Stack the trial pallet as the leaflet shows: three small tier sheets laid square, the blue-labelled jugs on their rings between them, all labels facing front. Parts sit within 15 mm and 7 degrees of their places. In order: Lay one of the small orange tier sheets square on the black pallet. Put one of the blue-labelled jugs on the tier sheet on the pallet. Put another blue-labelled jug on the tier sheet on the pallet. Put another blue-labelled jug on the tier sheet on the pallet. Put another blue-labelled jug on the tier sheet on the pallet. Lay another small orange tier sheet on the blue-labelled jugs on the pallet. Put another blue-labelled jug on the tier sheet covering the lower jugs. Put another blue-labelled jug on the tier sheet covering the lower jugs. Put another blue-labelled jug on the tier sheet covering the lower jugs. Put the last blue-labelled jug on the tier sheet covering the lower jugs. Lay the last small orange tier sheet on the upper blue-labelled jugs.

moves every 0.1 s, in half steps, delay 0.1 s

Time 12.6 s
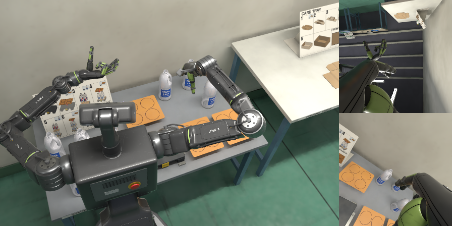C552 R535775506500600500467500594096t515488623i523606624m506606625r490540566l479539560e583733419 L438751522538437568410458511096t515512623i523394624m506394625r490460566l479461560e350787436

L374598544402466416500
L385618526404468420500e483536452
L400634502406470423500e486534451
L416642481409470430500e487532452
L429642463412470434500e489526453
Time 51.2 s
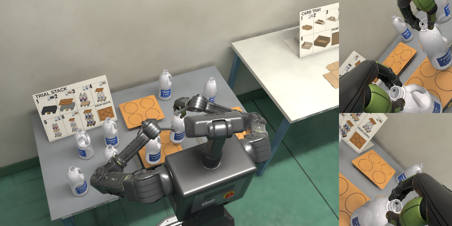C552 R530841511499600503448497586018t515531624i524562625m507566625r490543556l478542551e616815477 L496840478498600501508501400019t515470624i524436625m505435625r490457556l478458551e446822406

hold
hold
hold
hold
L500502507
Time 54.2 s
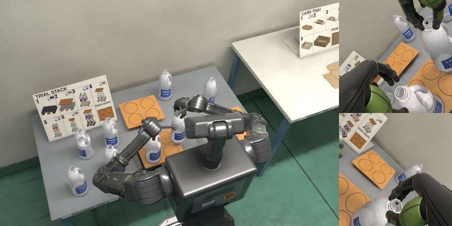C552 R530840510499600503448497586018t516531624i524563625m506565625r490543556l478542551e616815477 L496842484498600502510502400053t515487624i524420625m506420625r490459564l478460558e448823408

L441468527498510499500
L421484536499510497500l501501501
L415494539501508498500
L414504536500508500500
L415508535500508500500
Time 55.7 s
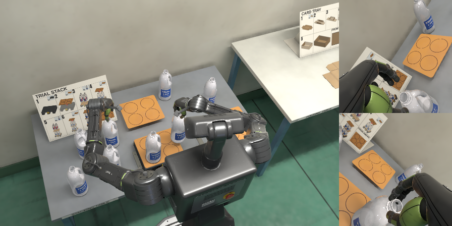C552 R530840510499600503448497586018t515532624i524563625m506566625r490543556l478542551e616815477 L436849515501600500488500401052t515487625i524420625m506420625r490459566l479461559e439807416

R501492484 L491510506
R497486467500498500500
R491480445497496501500 L502498497
R485480432496496500500
R481488432
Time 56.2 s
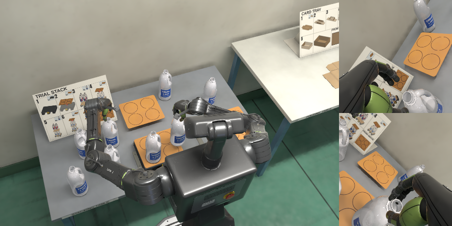C552 R528837502498600502447498585018t515531624i524563625m506566625r490543556l478542551e615816477 L434851517500600500486500401052t515487625i524420625m506420625r490459566l479461559e441806419

R481498444498498499500
R486510466497498501500
R491516485
R496510495
R499502497500498500500
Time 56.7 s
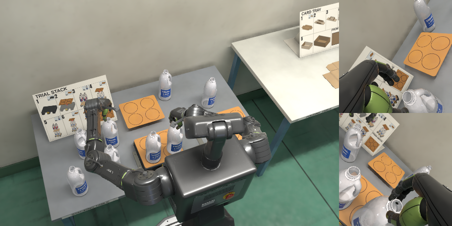C552 R524839492498600500446499584018t515531624i524563625m506566625r490543556l478542551e610819475 L434851517500600500486500401052t515487625i524420625m506420625r490459566l479461559e441806419

hold
hold
R499506502500502500500
R495514504500504500500
R492518505
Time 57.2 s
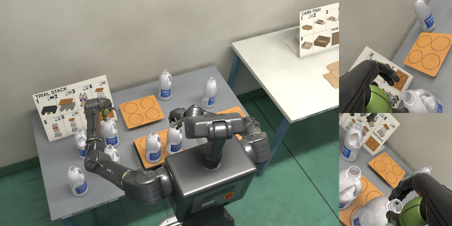C552 R523841493499600500446500584018t515531624i524563625m506566625r490543556l478542551e610819475 L434851517500600500486500401052t515487625i524420625m506420625r490459566l479461559e441806419

R493518503501502503500
R494516501501502503500
R496514502
R499512502500502500500
R500510500
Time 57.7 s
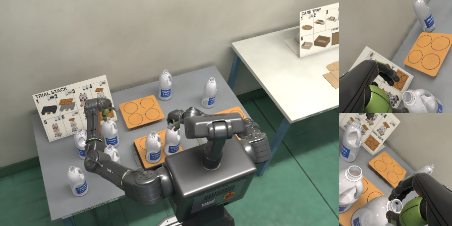C552 R521845494498600500447499585018t515531624i524563625m506566625r490543556l478542551e609821473 L434851517500600500486500401052t515487625i524420625m506420625r490459566l479461559e441806419

R500506500
R503504499
R503504499
Rt500511496i499497499m500492497
R501502498t500504499i500499500m500497499
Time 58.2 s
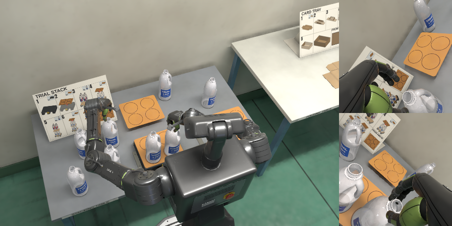C552 R521848494498600500448499585018t515531624i524563625m506566625r490543556l478542551e609822473 L434851517500600500486500401052t515487625i524420625m506420625r490459566l479461559e441806419

Rt500499500i500501500m500501500
Rt500497500i500503500m500503500
Rt500495500i500505500m500505500
Rt500483500i500517500m500516500r500500503l500498504
Ri500515500m500513500r500499504l500499503
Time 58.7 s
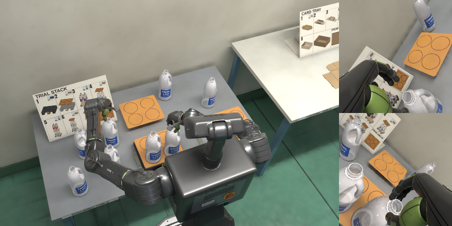C552 R521848494498600500448499585026t515527624i524567625m507570625r490543556l478542551e609822472 L434851517500600500486500401052t515487625i524420625m506420625r490459566l479461559e441806419

Rt500489500m500508500r500498507l501498506
Rr500499504l501500503
Rr500501504l500500503 L501502498
R504490498r500500502l500500502 L501528498
R502480497r500500502 L500552500t500495500i500505501m500505500
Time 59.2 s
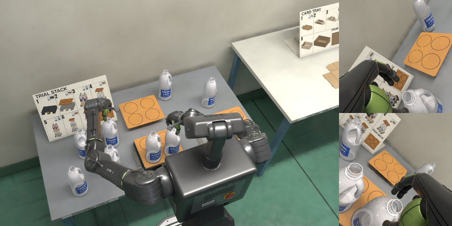C552 R521848494498600500448499585052t515513624i524580625m507581625r490542563l478540557e609822472 L434852517500600500486500401052t515487625i524420625m506420625r490459566l479461559e441806419

R501462498 L501554498
R505446503500498500500r500499501l500500501e494476522 L501538498t500490500i500510500m500510500
R530446521499488502500r500499501e530464523 L502524497t500497499i500502499m500502499
R555456544499476502500 L502510497t500492499i500504499m500504499r500500499l500499499
R576472559499468502500r500500501l501499501 L502502497t500492500i500511500m500509500r500501500l500499500
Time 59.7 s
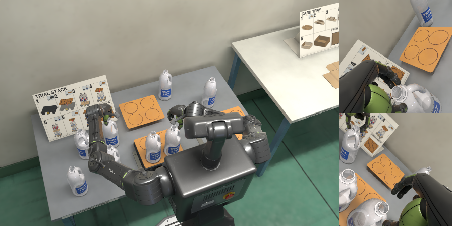C552 R525837497498600499443499582052t515513624i524580625m507581625r490540565l478540559e611818476 L434864517501600500486500401037t515479624i524428625m506427625r490459566l479461559e444809420

R584486566499464502500 L503500499t500490500i500511500m500511500
R584500566500462500500 L501500498t500496500i500505500m500505500r500500501l500500501
R579508565501462498500 Lt500493498i499502499m500502499r500499499l500500499
R579520565501462498500 Lt501486496i499504498m500504498r500500497l500500497
R579530565501460498500 L499496497t501483495i499507498m499507497r500500497
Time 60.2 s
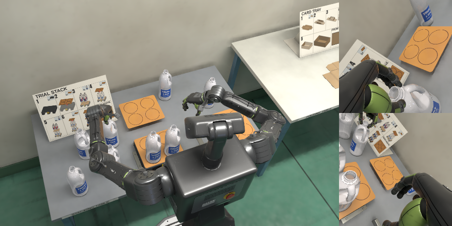C552 R547836515498600498419500558052t515513624i524580625m507581625r490540566l479539559e635806474 L434864517500600500486500401021t515471624i523436625m506434625r490460565l479460559e445810420

R579534565503460499500 L501486498m499508497r500500497
R578532564503462499500 L501474498i499508498m500509497r500500497l501499498
R573526557503466499500 L501456498t501485496l501499498
R566522550503470499500 L499444497m500509497r500500497l501499498
R549516539503478499500 L499436497r500500497l500500498e485474502
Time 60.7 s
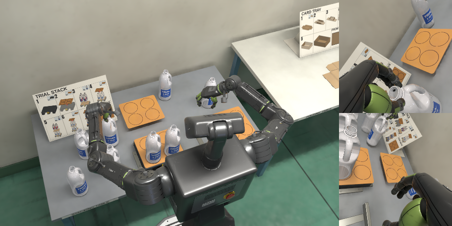C552 R567845532499600499404500528052t515513624i524580625m507581625r490540566l479539559e642801472 L434858517500600500487500401019t515470624i524437625m507435625r490460561l479459555e443808419

R531512526500484500500 L498442499e485472505
R514506511 L498462499r500499497l500500498
hold
R499498497501500498500
Lr499499499l500499499
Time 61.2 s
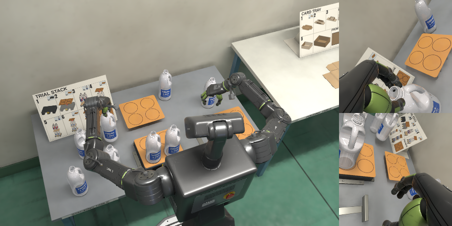C552 R573848537499600499402499519052t515513624i524580625m507581625r490540566l479539559e640802473 L434848517500600500486500401019t515470624i524437625m506435625r491459557l479459552e440804419

hold
hold
Lr500498499
R498496496
hold
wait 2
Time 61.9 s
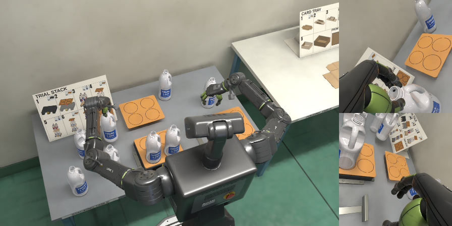C552 R573847537500600499402500519052t515513624i524580625m507581625r490540566l479539559e640802473 L434848517500600500486500401019t515470624i524437625m506435625r490457556l478458551e440804419

R510502506500494500500 L512484496500498500500
R523506516500490500500 L528470493500496500500
R532510524503488499500 L550466491500494500500
R535512527503486499500 L569468491500494500500
R530512523500486500500 L582470489500494500500
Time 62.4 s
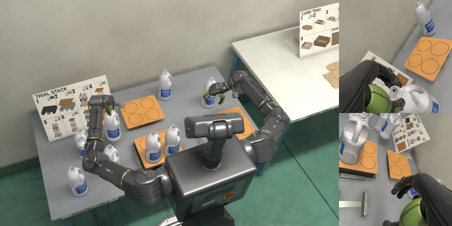C552 R578850541500600500401500511052t515513624i524580625m507581625r490540566l479539559e638802475 L442843516500600500490500401019t515470624i524437625m506435625r490457556l478458551e439804417

R521508515500490500500 L583472488500492500500
R510502506 L586480483500490500500
L587484481500488500500
L586490478499488502500
R499498497 L586494478499488502500
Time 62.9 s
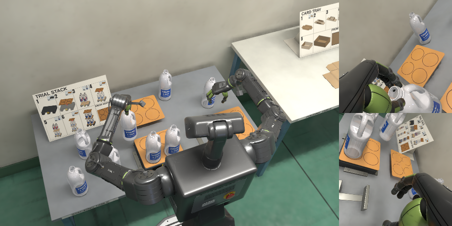C552 R582851544500600500400500505052t515513624i524580625m507581625r490540566l479539559e634802477 L464838512499600500499500400019t515470624i524437625m506435625r490457556l478458551e441808417

L583502480502490501500
L573508484500494500500
L553514486500496500500
L534514490500496500500
R498496496 L513508494
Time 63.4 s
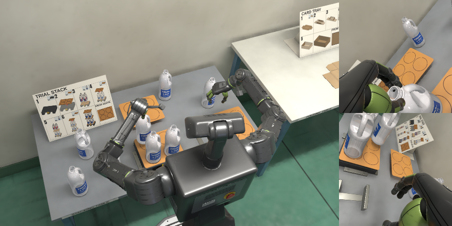C552 R582852544500600500400500505052t515513624i524580625m507581625r490540566l479539559e634802477 L483840508498600501506501400019t515470624i524437625m506435625r490457556l478458551e448813420

hold
L499498497
hold
hold
L503504495
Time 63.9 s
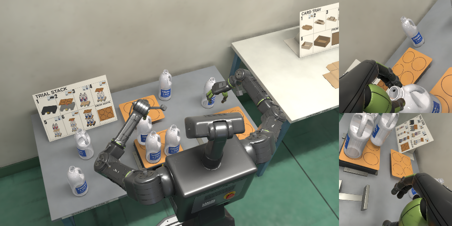C552 R582852544500600500400500505052t515513624i524580625m507581625r490540566l479539559e634802477 L484841508498600501507501400019t515470624i524437625m506435625r490457556l478458551e449814420

L507512493
L508516491501498498500
L508516491
L507516493
L504514493
